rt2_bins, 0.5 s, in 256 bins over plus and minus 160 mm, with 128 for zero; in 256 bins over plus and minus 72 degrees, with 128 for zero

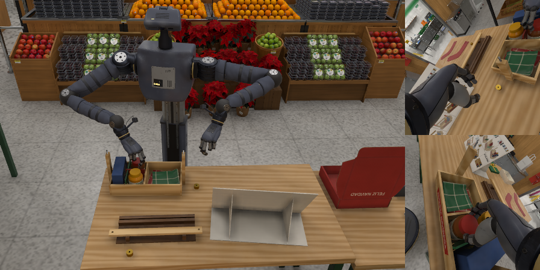R 400 -83 116, 0 1 -100, 51 86 1, 46, tips 15 14 124, 24 76 126, 6 74 125, -10 43 56, -22 42 51. L 401 272 228, 0 0 -100, -90 43 0, 26, tips 15 -26 125, 24 -67 126, 6 -67 126, -10 -40 66, -21 -39 60. Base. Camera 1760 414 1231, -82 -10 -56, -14 99 2

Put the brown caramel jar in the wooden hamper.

0 128 128 128 128 128 128 85 128 113 129 128 141 129 128 142 129 128 127 130 127 128 130 128 128 128 128 128 128 187 128 128 128 128 128 128 128 128 128 128 128 128 128 128 128 128 128 128
